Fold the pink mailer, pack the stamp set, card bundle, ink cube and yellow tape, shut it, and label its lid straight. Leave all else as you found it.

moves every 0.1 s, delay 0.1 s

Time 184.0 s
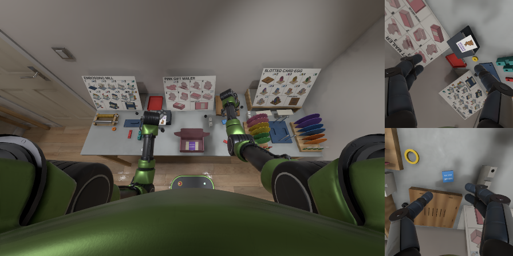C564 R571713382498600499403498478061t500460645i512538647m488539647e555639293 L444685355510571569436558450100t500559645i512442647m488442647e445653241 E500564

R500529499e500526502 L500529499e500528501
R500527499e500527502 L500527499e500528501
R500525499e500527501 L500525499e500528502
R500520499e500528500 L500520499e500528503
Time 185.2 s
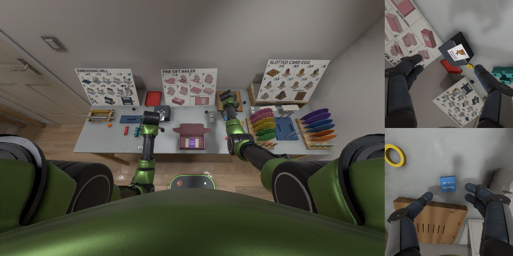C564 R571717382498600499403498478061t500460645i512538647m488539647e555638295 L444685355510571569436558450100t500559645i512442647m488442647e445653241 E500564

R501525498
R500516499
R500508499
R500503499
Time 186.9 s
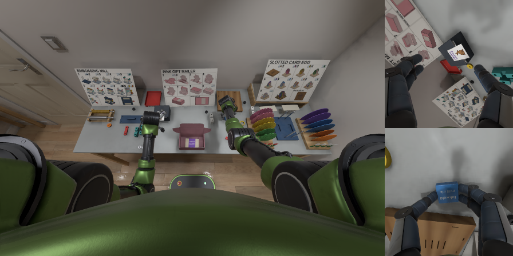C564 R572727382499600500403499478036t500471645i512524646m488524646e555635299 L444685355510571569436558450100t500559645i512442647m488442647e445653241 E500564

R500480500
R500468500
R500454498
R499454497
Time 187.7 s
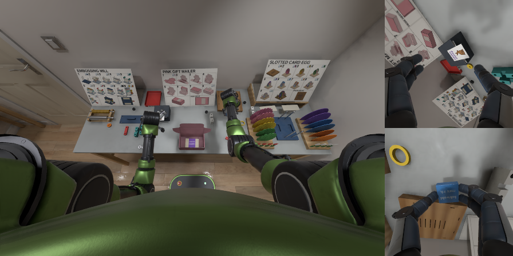C564 R571710382498600500403498477036t500472645i512525646m488525646e555640293 L444685355510571569436558450100t500559645i512442647m488442647e445653241 E500564

hold
hold
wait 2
R500498499
hold
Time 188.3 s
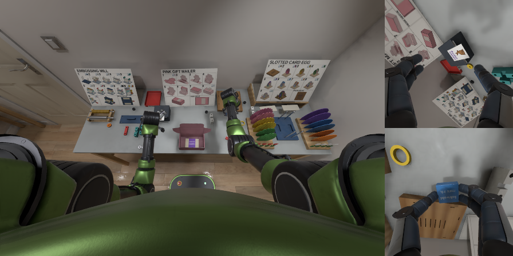C564 R571710382498600500403498478036t500472645i512525646m488525646e555640293 L444685355510571569436558450100t500559645i512442647m488442647e445653241 E500564

hold
hold
R500487499
R498476496501501500500
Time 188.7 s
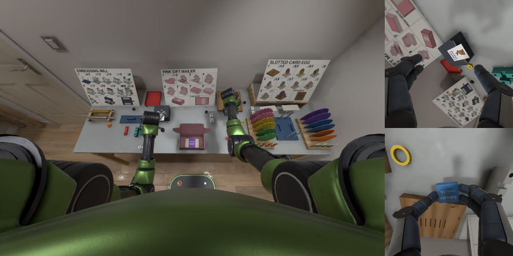C564 R571710382498600500403498478036t500472645i512525646m488525646e555640292 L444685355510571569436558450100t500559645i512442647m488442647e445653241 E500564

R485470483507504501500
R471473466513507503500
R462478451517509504500
R461481444519510506500
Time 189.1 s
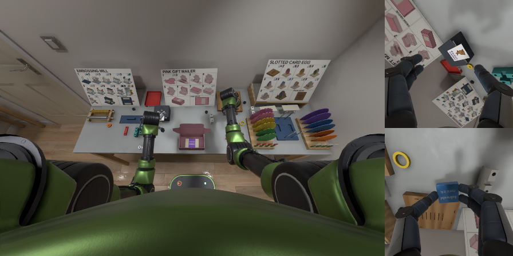C564 R566701376497600509402498482036t500472645i512525646m488525646e554644284 L444685355510571569436558450100t500559645i512442647m488442647e445653241 E500564

R464483441519510507500
R466483440519510508500
R467480440516508508500
R466477440514506508500
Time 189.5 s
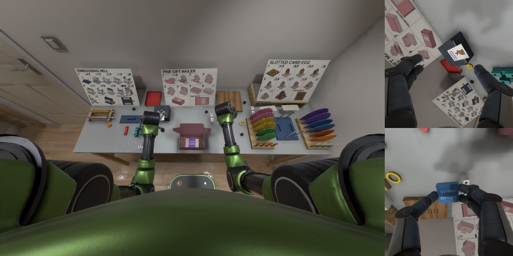C564 R554695358492595531400494492036t500472645i512525646m488525646e554652259 L444685356510571569436558450100t500559645i512442647m488442647e445653242 E500564

R463478441510503507500
R458483442506500507500
R451493449500496505500
R444503458495492503500
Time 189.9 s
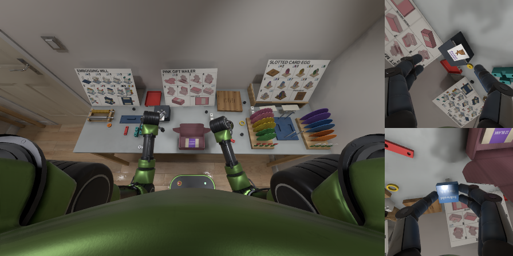C564 R541689340486590541401487495036t500472645i512525646m488525646e558653237 L444685356510571569436558450100t500559645i512442647m488442647e445653242 E500564

R439513468491488499500
R436521474487486497500
R435524475485485494500
R436525473485484493500
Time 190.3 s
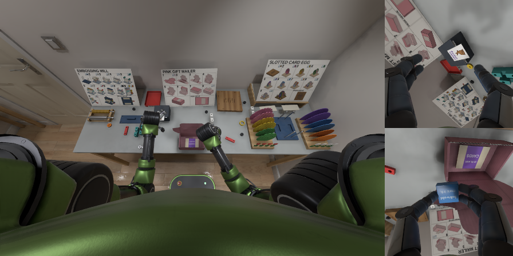C564 R522693329483594531402488484036t500472645i512525646m488525646e560653237 L444685356510571569436558450100t500559645i512442647m488442647e445653242 E500564

R439526473485485491500
R444528476486487490500
R460529491489494490500
R478531506492501492500
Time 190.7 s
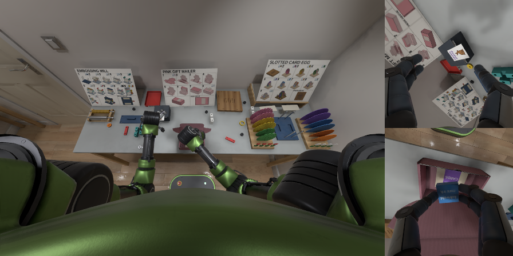C564 R503702321490599513405494470036t500472645i512525646m488525646e554653247 L444685356510571569436558450100t500559645i512442647m488442647e445653242 E500564

R492535514493509495500
R498539513494514498500
R500538510493518499500
R501534506493519499500
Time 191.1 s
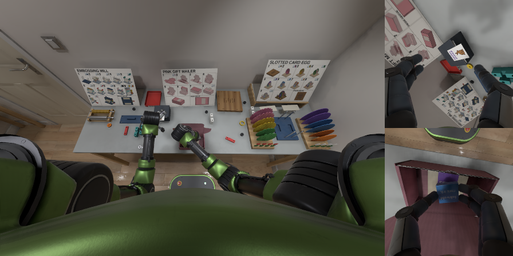C564 R499714324497600505402498480036t500472645i512525646m488525646e545652256 L444685356510571569436558450100t500559645i512442647m488442647e445653242 E500564

R501526504495515499500
R501518501
R501510500
hold
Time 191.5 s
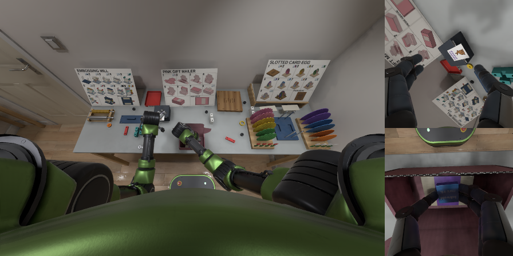C564 R499722326499600500400499495036t500472645i512525646m488525646e540650262 L444685356510571569436558450100t500559645i512442647m488442647e445653241 E500564

hold
hold
hold
R500500500500500500500
hold
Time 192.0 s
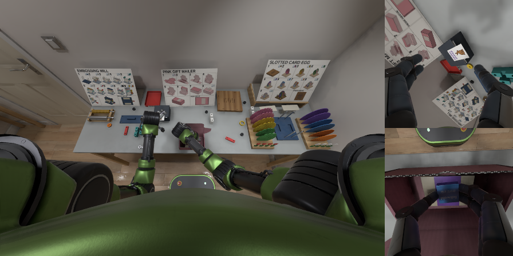C564 R499723326499600500400499496036t500472645i512525646m488525646e539650263 L444685356510571569436558450100t500559645i512442647m488442647e445653242 E500564

hold
R501500499
R501499499500500500500
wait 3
Rm500495499
R500500499t500503500i500498500m500498500
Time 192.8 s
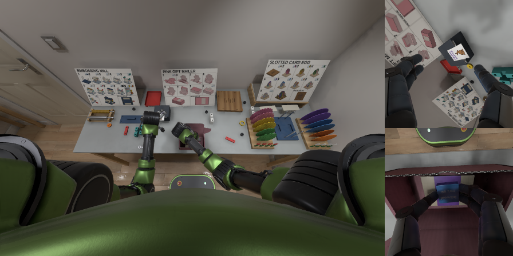C564 R499722326499600500400499496036t500472645i512525646m488525646e539650263 L444685356510571569436558450100t500559645i512442647m488442647e445653242 E500564

Rt500499500i500501500m500501500
Rt500498500i500502500m500502500
Rt500497500i500503500m500503500
Rt500496500i500504500m500504500
Rt500494500i500506500m500506500
Rt500494500
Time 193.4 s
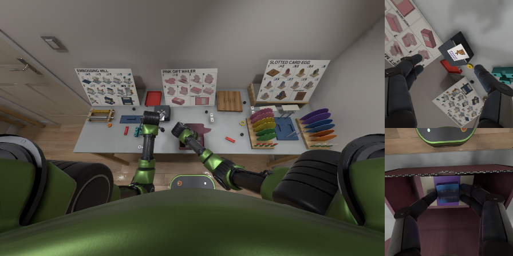C564 R499723326499600500400499496043t500469645i512529647m488529647e539650263 L444685356510571569436558450100t500559645i512442647m488442647e445653242 E500564

Rt500495500i500504500
Rt500496500m500502500
Rt500498500i500502500m500502500
R501497499500500501500t500501500
R501492498i500499500m500499500
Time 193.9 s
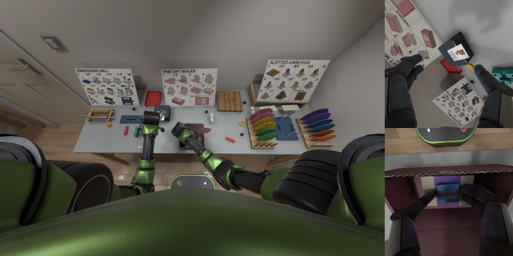C564 R499723326499600500400499496054t500463645i512533647m488533646e539650263 L444685356510571569436558450100t500559645i512442647m488442647e445653242 E500564

R502483496502495501500t500506500i500496500m500496500
R502475494505487501500t500507499i500494499m500494499
R503467493507481501500t500501500i500501500m500501500
R502462492507480501500t500499500i500502500m500502500
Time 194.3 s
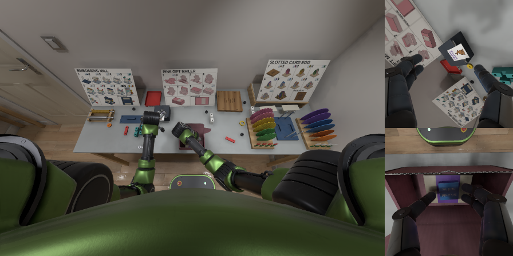C564 R500718325498600502400498491046t500468645i512531646m488530646e541651260 L444685356510571569436558450100t500559645i512442647m488442647e445653241 E500564

R506461491506482503500t500491501i500509501m500509501
R513465490504485505500
R530470493502490506500
R549474499502496507500t500498500
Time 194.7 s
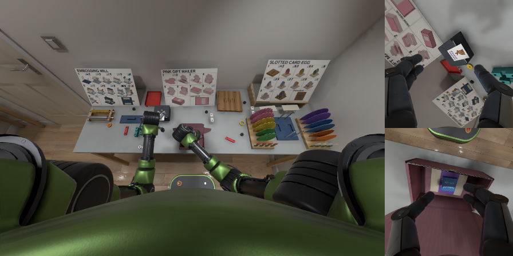C564 R501706323494599508405497470058t500462646i512537647m488537647e548652252 L444685356510571569436558450100t500559645i512442647m488442647e445653242 E500564

R565479505502501507500
R573485509502505506500
R575490511502508505500
R574494512503511505500
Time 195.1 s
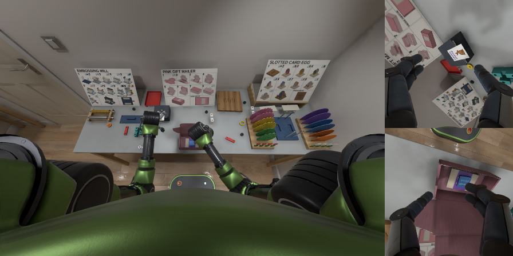C564 R519699324486598510406489468062t500460646i512539647m488538647e557653242 L444685356510571569436558450100t500559645i512442647m488442647e445653242 E500564

R570497516503516504500
R565501522503521504500
R561506531502527503500
R556511540502531503500
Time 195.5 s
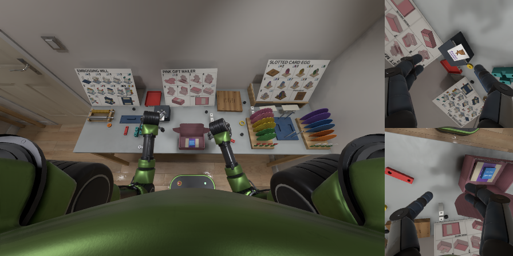C564 R542697330482597515403484482062t500460646i512539647m488539647e558653236 L444685356510571569436558450100t500559645i512442647m488442647e445653242 E500564

R553513548501534502500
R549512553501535501500
R546508556500536500500
R545504555499536500500
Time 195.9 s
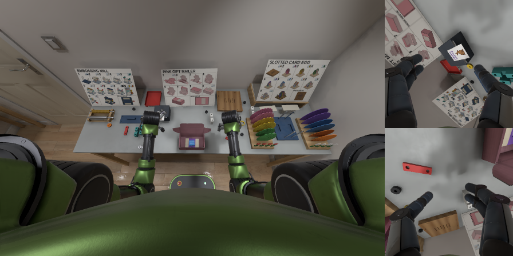C564 R560701344484596522403480517062t500460646i512539647m488539647e555653249 L444685356510571569436558450100t500559645i512442647m488442647e445653242 E500564

R547499553499536499500
R552496550498536498500
R556495545497536496500
R558496541496536495500
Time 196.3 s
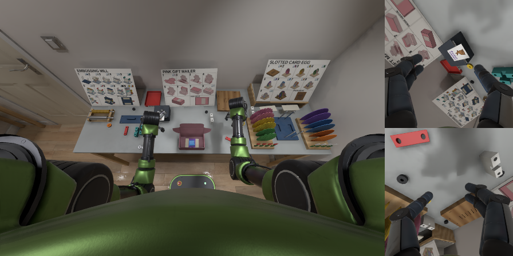C564 R575702362494597525418481554062t500460646i512539647m488539647e557649272 L444685356510571569436558450100t500559645i512442647m488442647e445653241 E500564

R556505531494533495500
R552518518491530496500
R542528502489523498500
R528532490489515500500
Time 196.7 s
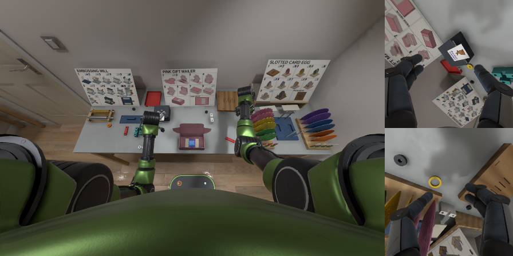C564 R594704373508598518444489582062t500460646i512539647m488539647e564639293 L444685355510571569436558450100t500559645i512442647m488442647e445653241 E500564

R515526486492508501500
R506516489
R501506494
hold
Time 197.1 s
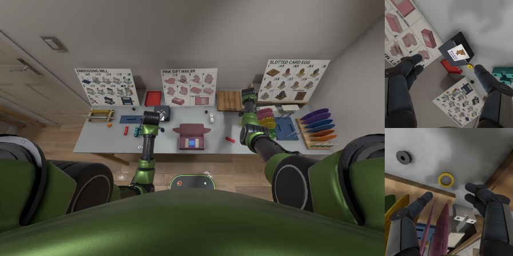C564 R601713370509599507456498590062t500460646i512539647m488539647e569632302 L444685355510571569436558450100t500559645i512442647m488442647e444653241 E500564

hold
R500502499t500501500i500499500m500499500
R500514496501497498500t500503499i500498499m500498499
R501526494501495497500t500506499i500495499m500495499
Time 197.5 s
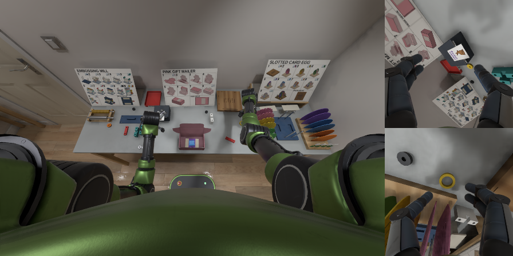C564 R601714370509599506456498590062t500460646i512539647m488539647e569632302 L444685355510571569436558450100t500559645i512442647m488442647e445653241 E500564

R500533493501495497500t500502500i500498500m500498500
R500531496501497498500t500499500i500501500m500501500
R500523498
R500515499t500499500i500501500m500501500
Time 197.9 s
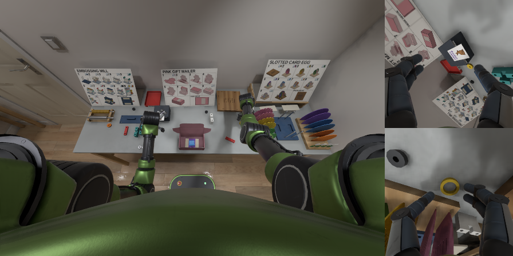C564 R602723369512599508452499588056t500463645i512536646m488536646e569631304 L444685355510571569436558450100t500559645i512442647m488442647e445653241 E500564

R500507499
hold
hold
Rt500504500i500496501m500496500
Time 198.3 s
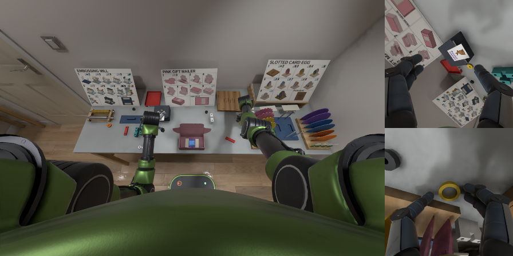C564 R602727369512599508452498588057t500462645i512536646m488537646e570627307 L444685355510571569436558450100t500559645i512442647m488442647e445653241 E500564

Rt500512500i500488500m500488500
Rm500488500
Rt500512500i500488500m500488500
Rt500504500i500494500m500495500
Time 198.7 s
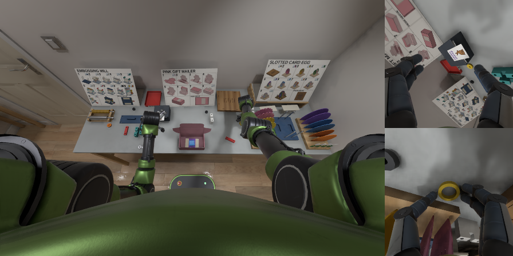C564 R602727370511599509452498588041t500471645i512530646m488528647e570627308 L444685355510571569436558450100t500559645i512442647m488442647e445653241 E500564

Rt500499500i500501500m500499500
Rt500503499i500498500m500498499
Rt500505499i500496500m500496499
Ri500496500
R500500497
R500496497m500496499
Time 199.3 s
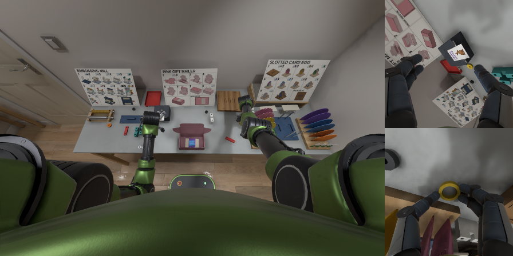C564 R602727369511599509452498588035t500474645i512528646m488525647e570627308 L444685355510571569436558450100t500559645i512442647m488442647e445653241 E500564

R500489498
R499480499
R495467499
R489454495
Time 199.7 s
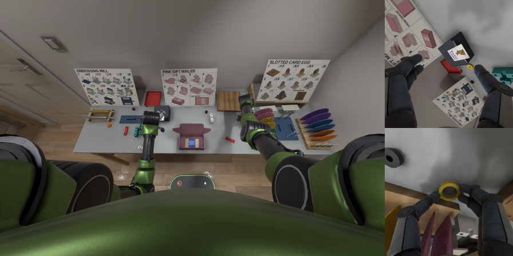C564 R602723369512599508452498588035t500474645i512527646m488525647e569630305 L444685355510571569436558450100t500559645i512442647m488442647e445653241 E500564

R487454494
R490468494
hold
R499495498
